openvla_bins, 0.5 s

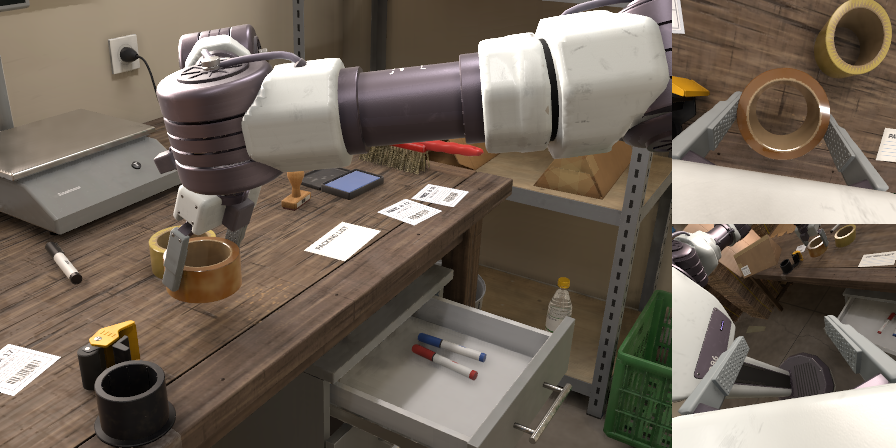R 497 -174 880, -82 57 -8, -20 -14 97, 104. L -180 52 1013, -29 76 58, 58 -35 74, 101. Camera 827, 0 -91 -42

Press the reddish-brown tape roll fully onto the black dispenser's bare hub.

128 128 127 128 128 128 255 111 141 43 128 105 118 208
